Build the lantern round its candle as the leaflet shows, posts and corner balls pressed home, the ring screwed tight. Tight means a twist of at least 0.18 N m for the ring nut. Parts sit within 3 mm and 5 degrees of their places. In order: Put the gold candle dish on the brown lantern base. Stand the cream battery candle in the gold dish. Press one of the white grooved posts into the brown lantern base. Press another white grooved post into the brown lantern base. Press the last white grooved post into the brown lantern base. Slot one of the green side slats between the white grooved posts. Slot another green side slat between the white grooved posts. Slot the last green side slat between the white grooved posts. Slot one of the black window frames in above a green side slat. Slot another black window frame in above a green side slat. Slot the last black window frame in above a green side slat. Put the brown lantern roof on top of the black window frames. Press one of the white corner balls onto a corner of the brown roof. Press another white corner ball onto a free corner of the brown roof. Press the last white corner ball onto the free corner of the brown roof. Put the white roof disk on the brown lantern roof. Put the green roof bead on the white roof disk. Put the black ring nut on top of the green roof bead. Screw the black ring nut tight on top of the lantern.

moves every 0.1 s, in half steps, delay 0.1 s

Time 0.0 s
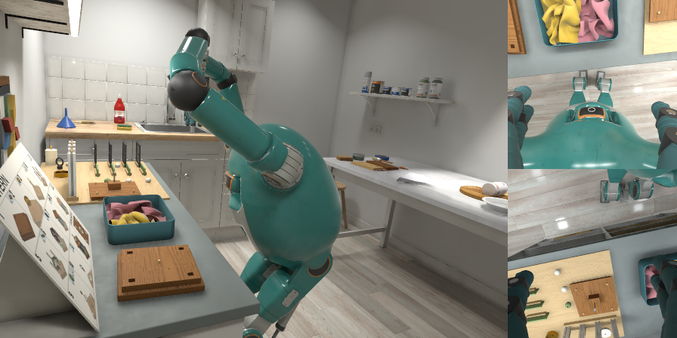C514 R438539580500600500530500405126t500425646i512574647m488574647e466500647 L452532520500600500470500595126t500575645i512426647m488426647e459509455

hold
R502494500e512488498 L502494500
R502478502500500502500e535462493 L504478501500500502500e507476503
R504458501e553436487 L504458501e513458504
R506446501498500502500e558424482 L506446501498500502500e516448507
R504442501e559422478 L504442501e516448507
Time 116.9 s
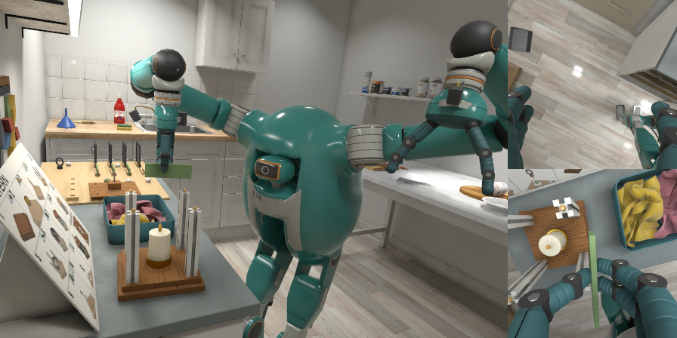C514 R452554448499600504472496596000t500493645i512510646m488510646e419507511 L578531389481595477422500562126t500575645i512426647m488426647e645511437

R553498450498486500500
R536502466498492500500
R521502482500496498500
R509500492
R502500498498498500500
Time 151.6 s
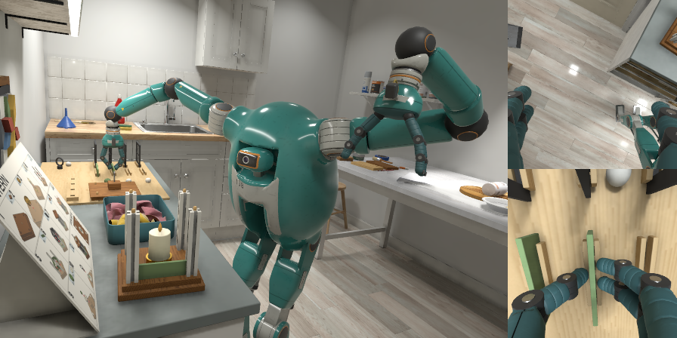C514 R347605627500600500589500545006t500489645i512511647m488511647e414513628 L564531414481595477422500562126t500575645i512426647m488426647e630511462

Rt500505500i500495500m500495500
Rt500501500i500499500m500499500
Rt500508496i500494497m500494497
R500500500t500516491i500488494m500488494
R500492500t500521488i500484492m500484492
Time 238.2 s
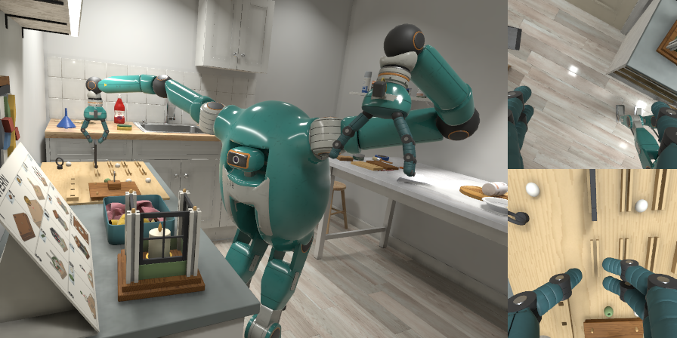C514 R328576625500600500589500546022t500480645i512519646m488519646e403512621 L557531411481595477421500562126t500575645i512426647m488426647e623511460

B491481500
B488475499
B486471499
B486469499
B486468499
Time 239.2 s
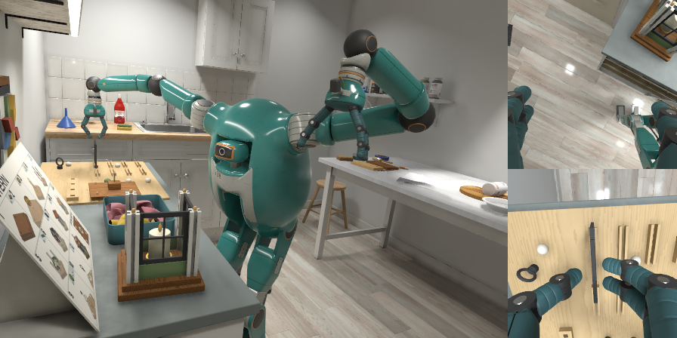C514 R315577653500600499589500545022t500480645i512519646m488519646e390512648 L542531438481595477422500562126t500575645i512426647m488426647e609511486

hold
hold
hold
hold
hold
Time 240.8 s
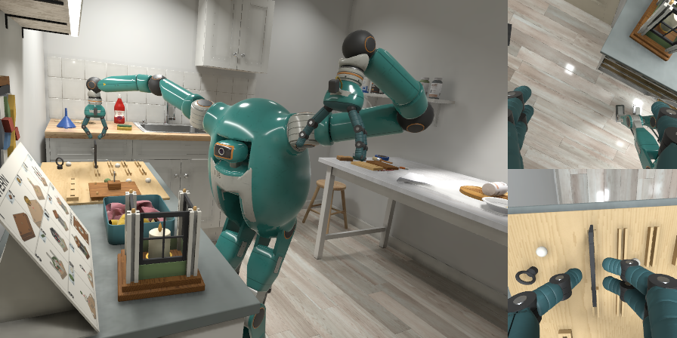C514 R316577653500600500589500545022t500480645i512519646m488519646e390512648 L543531438481595477422500562126t500575645i512426647m488426647e609511486

R500514500
R500524500
R500528500
R500524500
R500516500
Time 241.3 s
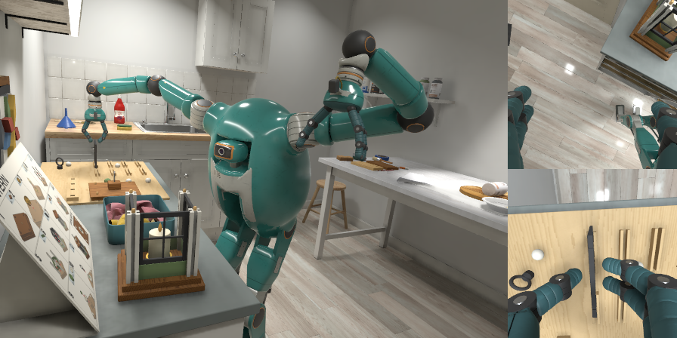C514 R316583653500600500589500545022t500480645i512519646m488519646e389512648 L543531438481595477422500562126t500575645i512426647m488426647e609511486

R500508500
hold
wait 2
Rt500505500i500496500m500496500
hold
Rt500505500i500496500
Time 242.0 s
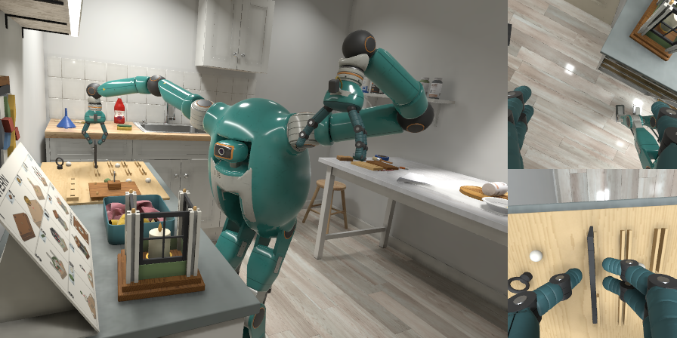C514 R316584653500600500589500545018t500482645i512518646m488517646e389512647 L543531438481595477422500562126t500575645i512426647m488426647e609511486

Rt500505500i500496500m500496500
Rt500505500i500496500m500496500
Rt500505500i500496500m500496500
Rt500505500i500496500m500496500
Rt500505500i500496500m500496500
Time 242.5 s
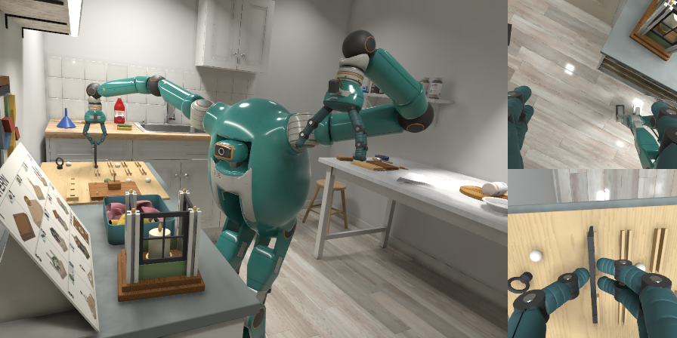C514 R316584653500600500589500545005t500489646i512512646m488512646e389512647 L543531438481595477422500562126t500575645i512426647m488426647e609511486

Rt500500499i500495500m500496500
Rt500507497i500495498m500495498
R500502500t500515492i500490495m500490495
Rt500522488i500486493m500486493
Ri500486493
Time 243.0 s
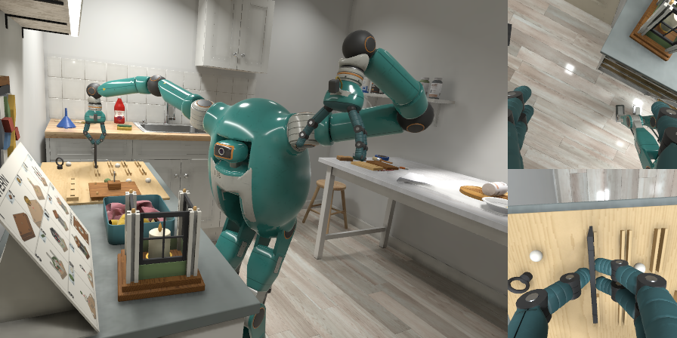C514 R316584653500600500589500545001t500491645i512510646m488510646e389512647 L543531438481595477422500562126t500575645i512426647m488426647e609511486

Ri500485493m500485493
R500494500
R500486500
R504472497
R508458490502498500500
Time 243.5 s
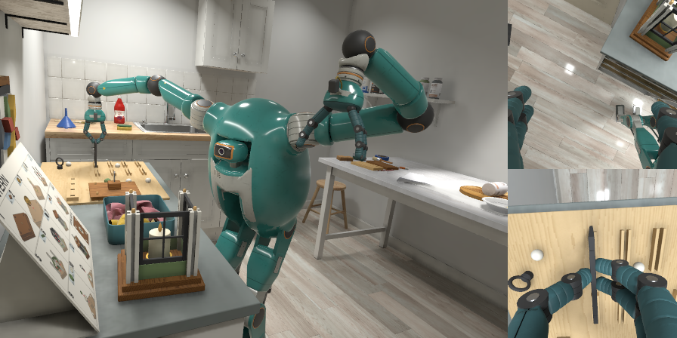C514 R316581652500600500589500545000t500492645i512509646m488509646e390512648 L543531438481595477422500562126t500575645i512426647m488426647e609511486

R521454471500490500500
R540462445500482500500
R554470426500476500500
R560476412500472500500e539492531
R561480408500472500500e529498525
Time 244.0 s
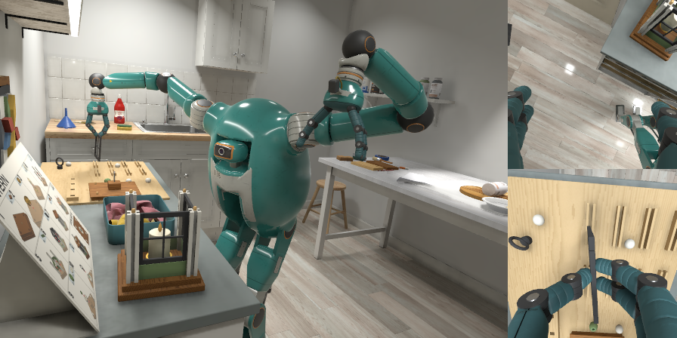C514 R327571637499600501580500560000t500492645i512509646m488510646e400508656 L543531438481595477422500562126t500575645i512426647m488426647e609511486

R563480406500472500500e522496516
R565480407500472498500e514496509
R565480407500472498500e505498503
R563478408500470498500e498500498
R563480408500470498500e488502492
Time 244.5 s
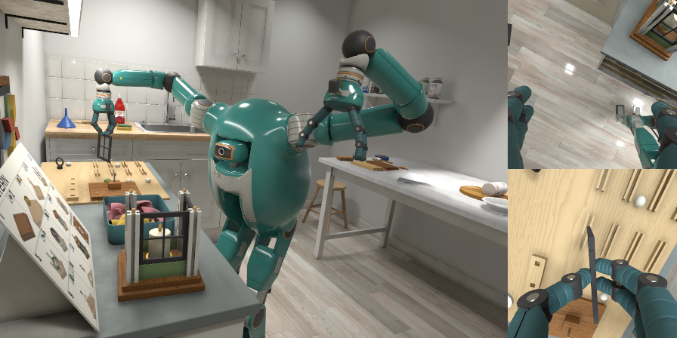C514 R344565611498600501561500580000t500492645i512509646m488510646e403507658 L543531438481595477422500562126t500575645i512426647m488426647e609511486

R563482408500472498500
R563478406500472498500
R565480407502472498500
R565480409500472498500
R563480410500470498500
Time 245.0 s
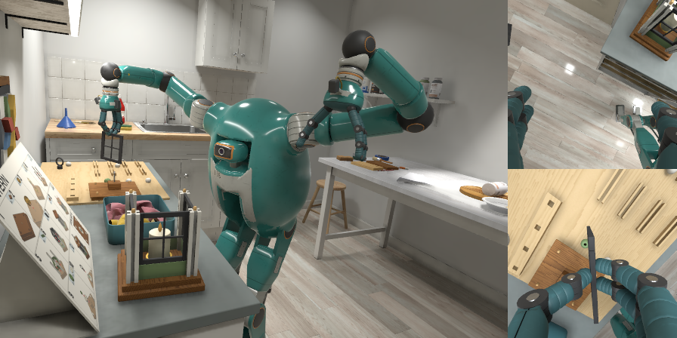C514 R362560586499600502537499593000t500492645i512509646m488510646e395507652 L543531438481595477422500562126t500575645i512426647m488426647e609511486

R563478408500470500500
R563478408500472500500
R563480410502472498500
R563482410502472498500t500519490
R563480408500472498500e455498407
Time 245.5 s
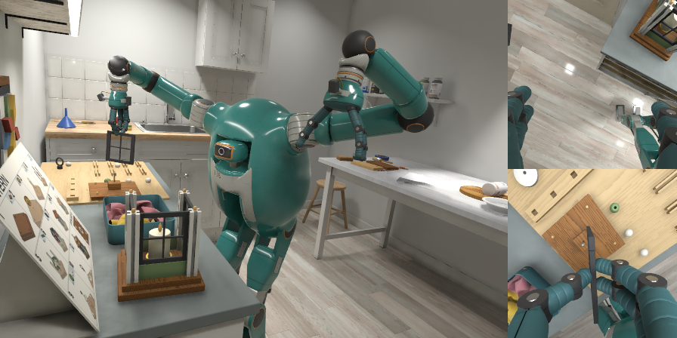C514 R379554561498600503510497599000t500492645i512509646m488510646e381509633 L543531438481595477422500562126t500575645i512426647m488426647e609511486

R563480408500472498500
R563480408500472500500
R563482410500472500500
R560480412500472498500
R554482424500476498500e499488402
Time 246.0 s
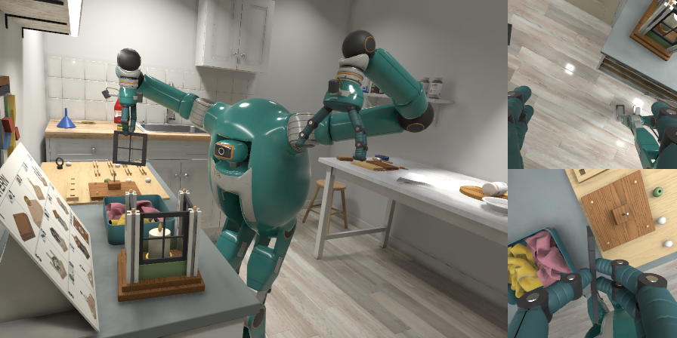C514 R396549536498600503484497599000t500492645i512509646m488510646e373508603 L543531438481595477422500562126t500575645i512426647m488426647e609510486

R545486438500480500500
R532490455500486500500
R519496472500492498500
R507496486500496500500
R503498495500498500500
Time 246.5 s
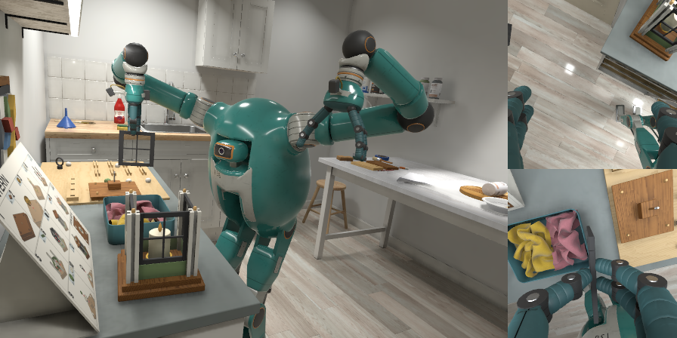C514 R404546525498600503472496596000t500492645i512509646m488510646e374506589 L543531438481595477422500562126t500575645i512426647m488426647e609510486

hold
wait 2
B500501500
B501504498
B503508496
B504512494
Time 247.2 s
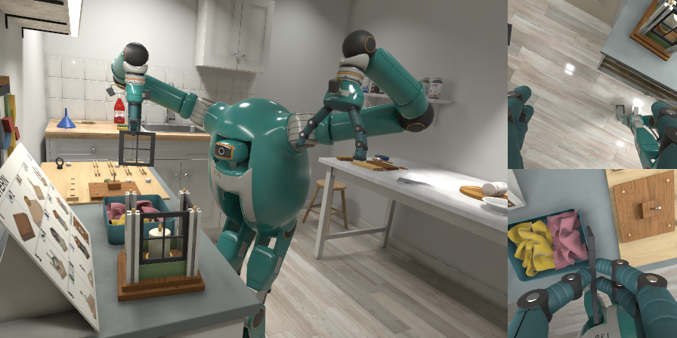C514 R404546524498600503472497596000t500492645i512509646m488510646e375506588 L543531437481595477422500562126t500575645i512426647m488426647e610510484

B505516492
B507520490
B508523489
B509526487
B510529486
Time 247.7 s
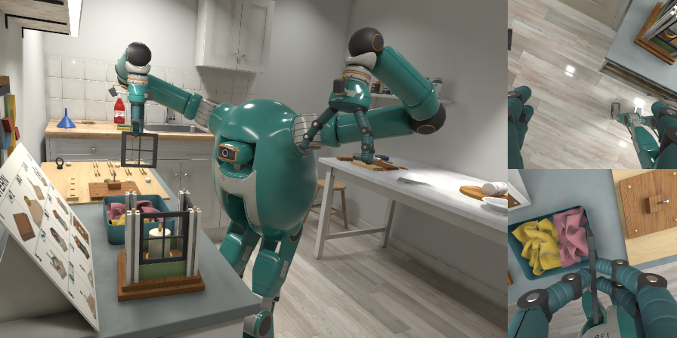C514 R409546519498600503476497597000t500492645i512509646m488510646e382506583 L544531427480595477424500565126t500575645i512426647m488426647e613510470

B511531484
B511534483
B512535483
Rt500518491i500484492m500484492 B512536482
B513537481
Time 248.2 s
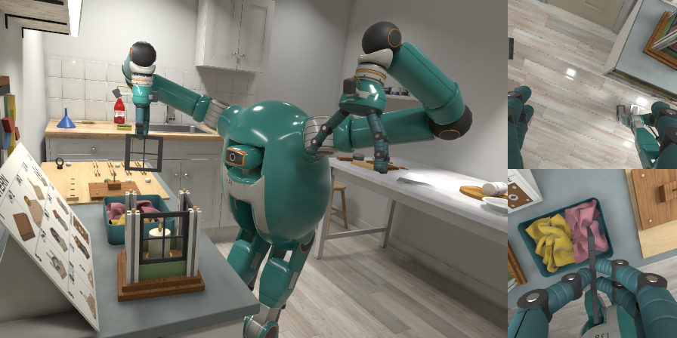C514 R416546508498600503482497598000t500492645i512509646m488510646e394506574 L545531408479595479428500570126t500575645i512426647m488426647e616510447

B513538481
B513538482
B512537482
B512536482
B512534482
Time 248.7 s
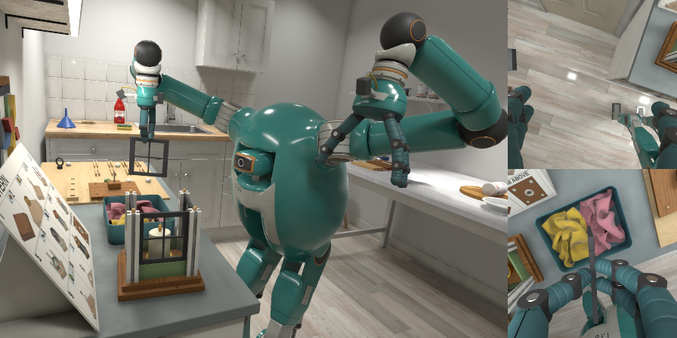C514 R423546496499600503489496599000t500492645i512509646m488509646e406506563 L545531387478595480433500575126t500575645i512426647m488426647e619510421

B511532484
B510530485
B510528486
B509525487
B507522489
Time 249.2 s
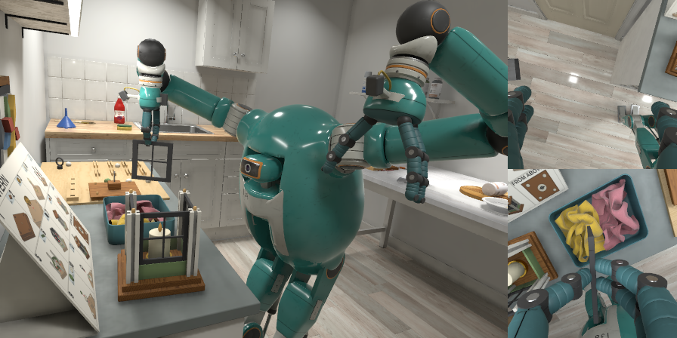C514 R428546486499600503495496600000t500492645i512509646m488509646e414506554 L543531370476595482438500578126t500575645i512426647m488426647e619510400

B506519491
B505515493
B503511495
B502506497
hold
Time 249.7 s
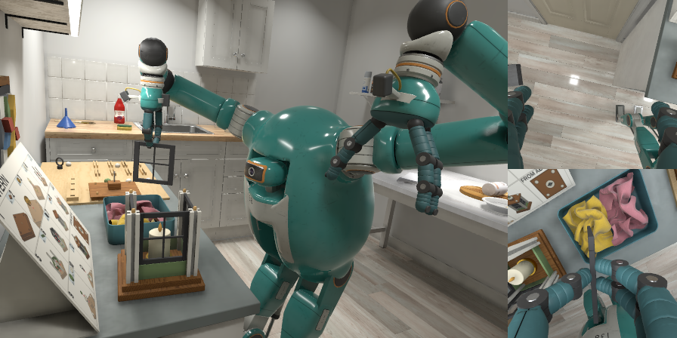C514 R431546480499600504498496600000t500492645i512509646m488509646e418506550 L542531361476595483440500580126t500575645i512426647m488426647e619510391

hold
hold
hold
hold
hold
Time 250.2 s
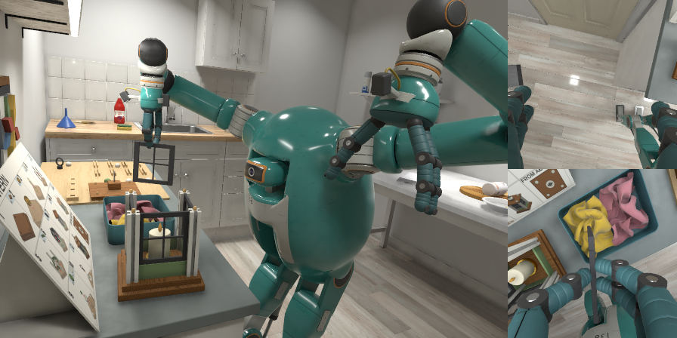C514 R430546481499600504498496600000t500492645i512509646m488509646e418506550 L542531361476595482440500580126t500575645i512426647m488426647e619510391

hold
R504496491500498500500
R510490478500494500500
R517480454500488500500
R523470432500482500500e510468427
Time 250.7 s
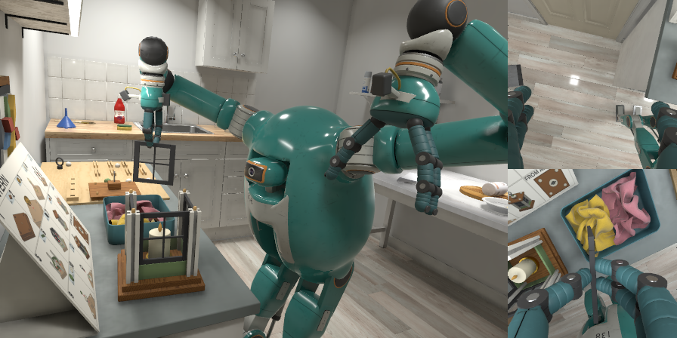C514 R432545477499600504495496600000t500492645i512509646m488509646e418505544 L542531362476595482440500580126t500575645i512426647m488426647e619510391

R529462412502476500500e521452412
R534458405500474500500e530450406
R534462405500474500500e534460405
R531470412500476498500e538464415
R526490427500482498500e532478434
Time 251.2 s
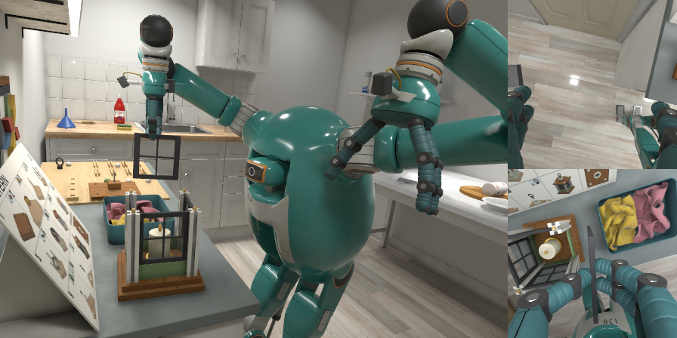C514 R440535453499600505472495596000t500492645i512509646m488509646e426493520 L542531361476595482440500580126t500575645i512426647m488426647e619510391

R520504445498486500500
R510512469
R502516489500496500500
R500508500
R500504502
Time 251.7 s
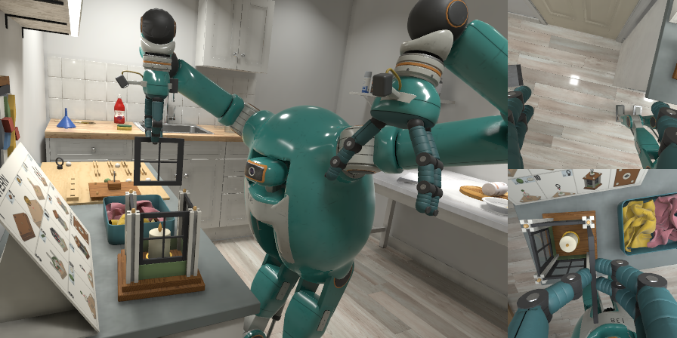C514 R443536443499600505463495593000t500492645i512509646m488509646e428493512 L542531361476595482440500580126t500575645i512426647m488426647e619510391

hold
R500500500
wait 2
R500502498500500498500
R497506496501502496500
R495510497505502493500
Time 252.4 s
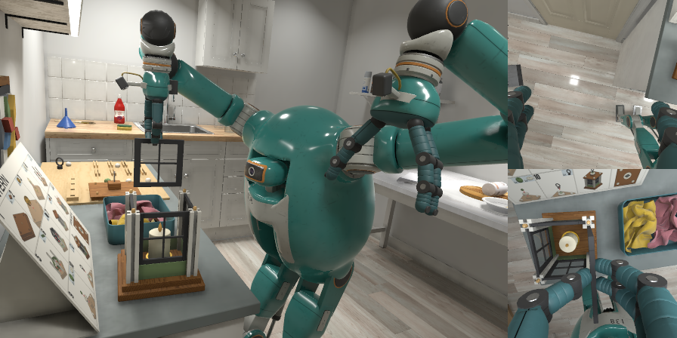C514 R443537443500600504464496593000t500492645i512509646m488509646e428494512 L542531361476595482440500580126t500575645i512426647m488426647e619510391

R493510497505500493500
R495510497503500495500
R500512498
R500512500
R498508500
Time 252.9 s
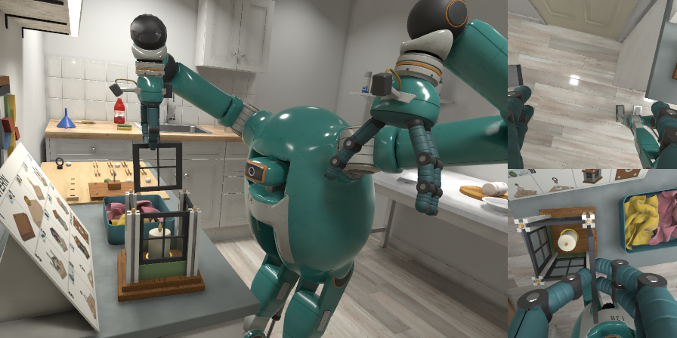C514 R443540443504600507464495593000t500492645i512509646m488509646e427496511 L542531361476595482440500580126t500575645i512426647m488426647e619510391

hold
R502502502498500502500
R507504503497500507500
R509506502497500507500
R507508503497500505500
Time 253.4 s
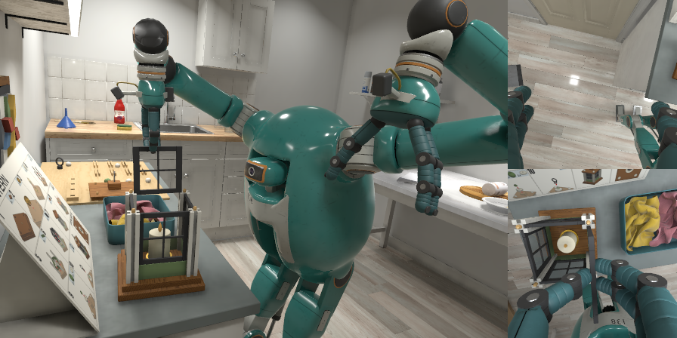C514 R443541443501600506464495593000t500492645i512509646m488509646e427496512 L542531361476595482440500580126t500575645i512426647m488426647e619510391

R502508502
hold
R500500500
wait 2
R500510500
R500526500
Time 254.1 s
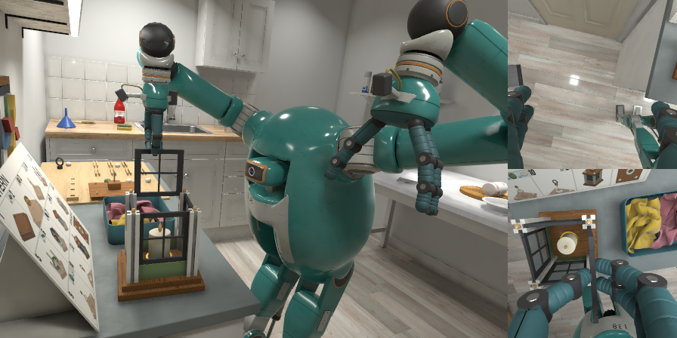C514 R444543443500600505464495593000t500492645i512509646m488509646e427497512 L542531361476595482440500580126t500575645i512426647m488426647e619510391

R498544500
R498556500
R500562500
R502564500
R500562500
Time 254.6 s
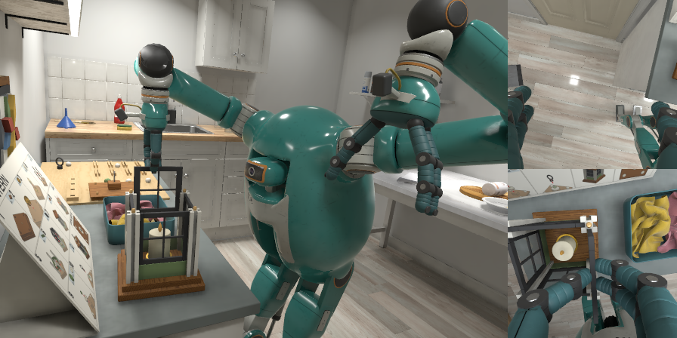C514 R444556443500600505464495593000t500492645i512509646m488509646e423504512 L542531361476595482440500580126t500575645i512426647m488426647e619510391

R500560502
R500548500e494516499
R500532500
R500516500
hold
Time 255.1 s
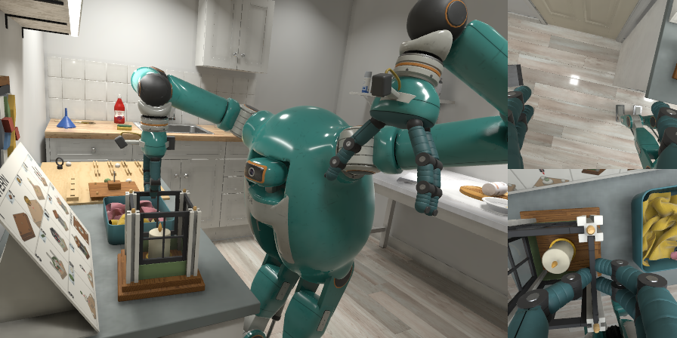C514 R444569443500600505464495593000t500492645i512509646m488509646e422508512 L542531361476595482440500580126t500575645i512426647m488426647e619511391

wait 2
Rt500509496i500492497m500492497
R500498500t500501500i500499500m500499500
R500496500t500499500i500502500m500502500
R500492500t500497500i500503500m500503500
R498482502t500497499i500503499m500503499
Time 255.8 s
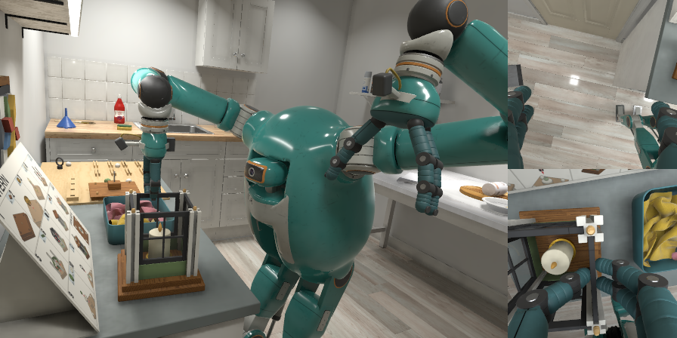C514 R444569443500600505464495593005t500490646i512511646m488512646e422508512 L542531361476595482440500580126t500575645i512426647m488426647e619511391

R494470509t500491500i500508500m500508500
R482464530t500483500i500516500m500516500
R470466553500498500500t500477501i500523501m500523501
R456482574t500478500i500521500m500521500
R445500591500498500500t500486500
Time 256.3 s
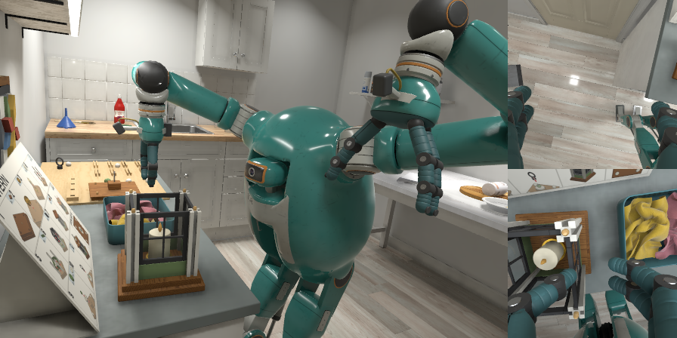C514 R437561454500600504463496593048t500467646i512532647m488532647e419505524 L542531361476595482440500580126t500575645i512426647m488426647e619511391

R440514598500498500500
R440518598500498500500e492508612
R442520597500498500500i500501500m500501500e501506608
R443522599500498500500
R443526599500496498500
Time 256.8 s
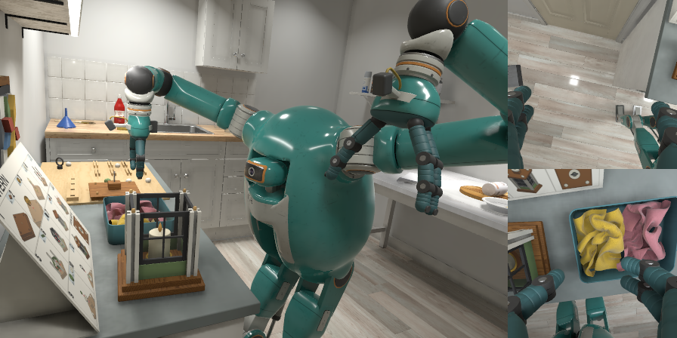C514 R421566481500600503462497592062t500460646i512539646m488539646e418508554 L542531361476595483440500580126t500575645i512426647m488426647e619510391

R442524597
R444522597500498500500
R444522597
R444520597498498500500
R442520597498496500500
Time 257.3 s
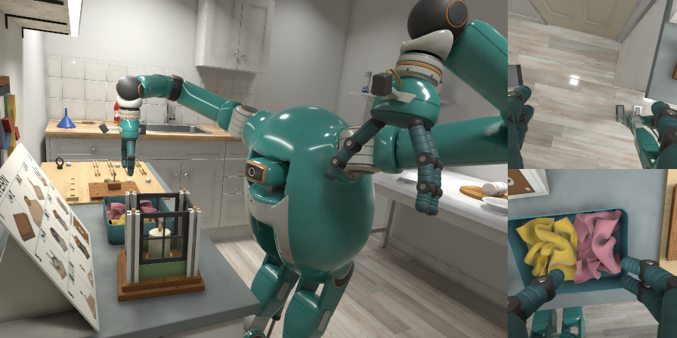C514 R406572508500600502459498591062t500460646i512539646m488539646e426512579 L542531361476595483440500580126t500575645i512426647m488426647e619510391

R443522599
R443524599500498500500
R442524597
R442522597500498502500
R442522597500496502500
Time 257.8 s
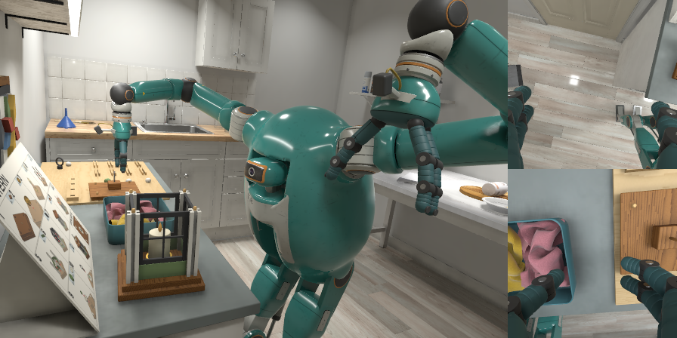C514 R390578535500600501457499590062t500460646i512539646m488539646e436512593 L542531361476595482440500580126t500575645i512426647m488426647e619510391

R444522597
R445522593498498500500
R448522584
R460528565
R474534544
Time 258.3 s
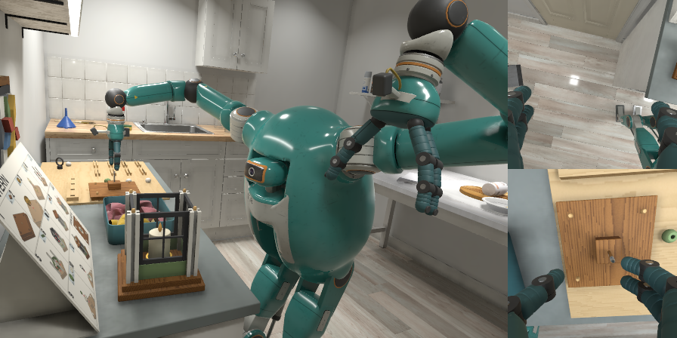C514 R376585559500600500456500590062t500460646i512539646m488539646e439513596 L542531361476595482440500580126t500575645i512426647m488426647e619510391

R488530521500498502500
R497522507
R500512502
hold
hold
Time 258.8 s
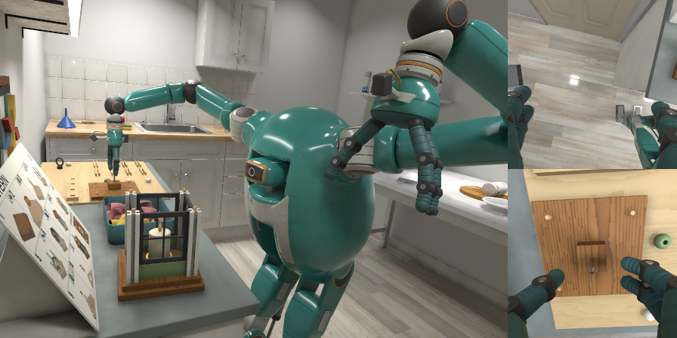C514 R375590562500600500455500589062t500460646i512539646m488539646e439513596 L542531361476595482440500580126t500575645i512426647m488426647e619510391

R500508498
R500518498
R500532498
R500540500
R500544500500500498500
R500542500
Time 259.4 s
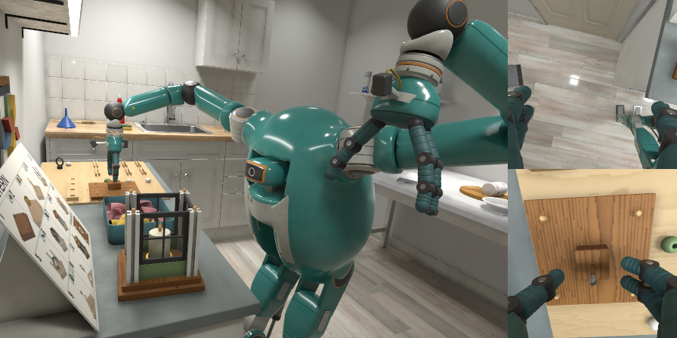C514 R374597561500600500455500589062t500460646i512539646m488539646e437515595 L542531361476595482440500580126t500575645i512426647m488426647e619510391

R500534500
R500522500
R500510500
hold
R500500500
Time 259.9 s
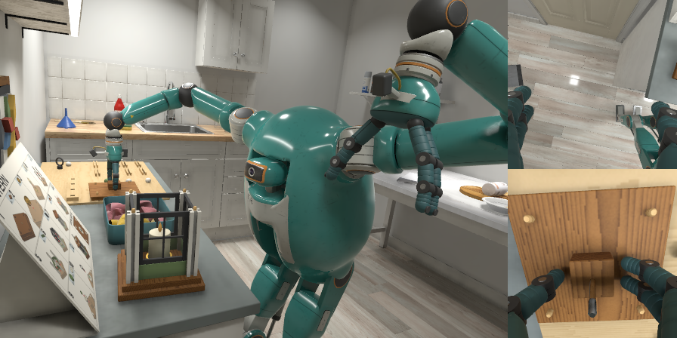C514 R374604561500600500455500589062t500460646i512539646m488539646e435517594 L542531361476595482440500580126t500575645i512426647m488426647e619510391

hold
Rt500504500i500496500m500496500
Rt500505500i500495500m500495500
Rt500505500
Rt500505500i500495500m500495500
Rt500505500i500495500m500495500
Rt500505500i500495500m500495500
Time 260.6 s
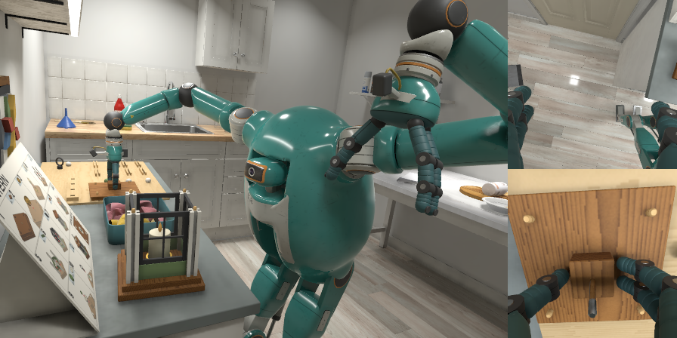C514 R374604561500600500455500589049t500467646i512533646m488533646e435517594 L542531361476595482440500580126t500575645i512426647m488426647e619510391

Rt500505500i500495500m500495500
Rt500506500i500495500m500495500
Rt500501500i500495500m500495500
Rt500505499i500497500m500497500
Rt500515496i500490498m500491498
Rt500524491i500484495m500484495
Rt500526490i500481494m500481494
Rt500526490i500480494m500480494
R500498500
